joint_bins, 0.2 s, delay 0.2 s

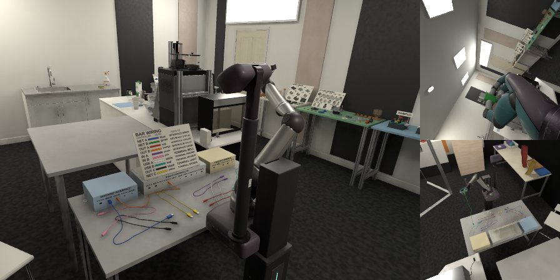R joints 107 34 90 69 29 -1 38, 495 -436 782, 92 14 38, 15 -99 0, 4, tips 17 33 107, 18 60 108, 7 45 63, -10 43 56, -22 42 51. Torso joints 705. Base. Camera -637 791 901, 73 -59 -34, -62 -79 4

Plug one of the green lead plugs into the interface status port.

128 128 128 128 128 128 128 0 128 128 128 128 128 128 128 128 128 128 128 128 128 128 128 128 128 128 128
